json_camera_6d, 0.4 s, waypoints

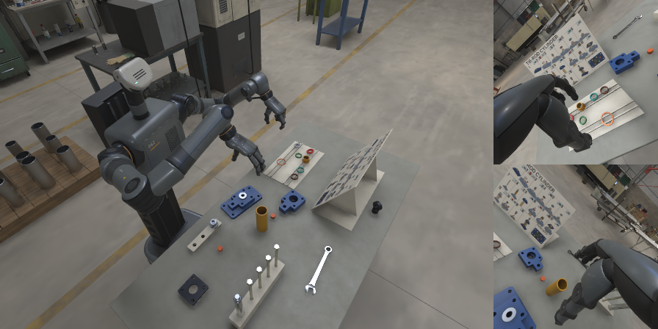R 4 -7 1042, 6 71 70, 90 27 -35, 96, tips 17 -13 122, 29 106 124, 6 107 125, -18 107 121. L 141 -197 1357, 6 71 70, -81 -37 45, 44, tips 17 -4 123, 27 -84 119, 6 -44 75, -13 -40 67. Base. Camera 1839, -6 -71 -70
{"right": {"position": [0.004, -0.007, 1.042], "rotation": [0.437, -0.651, 0.621, 0.898, 0.273, -0.346], "gripper": 0.096, "thumb": [0.017, -0.013, 0.122], "index": [0.029, 0.106, 0.124], "middle": [0.006, 0.107, 0.125], "ring": [-0.018, 0.107, 0.121]}, "left": {"position": [0.141, -0.197, 1.357], "rotation": [-0.577, 0.597, -0.558, -0.814, -0.370, 0.447], "gripper": 0.044, "thumb": [0.017, -0.004, 0.123], "index": [0.027, -0.084, 0.119], "middle": [0.006, -0.044, 0.075], "ring": [-0.013, -0.040, 0.067]}, "base": [0.000, 0.000, 0.000]}

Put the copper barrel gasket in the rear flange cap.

{"right": {"position": [0.004, -0.007, 1.042], "rotation": [0.437, -0.651, 0.621, 0.898, 0.273, -0.346], "gripper": 0.096, "thumb": [0.017, -0.013, 0.122], "index": [0.029, 0.106, 0.124], "middle": [0.006, 0.107, 0.125], "ring": [-0.018, 0.107, 0.121]}, "left": {"position": [0.166, -0.121, 1.406], "rotation": [-0.732, 0.506, -0.456, -0.678, -0.473, 0.563], "gripper": 0.034, "thumb": [0.017, -0.012, 0.116], "index": [0.027, -0.079, 0.114], "middle": [0.006, -0.044, 0.074], "ring": [-0.013, -0.041, 0.067]}, "base": [0.000, 0.000, 0.000]}
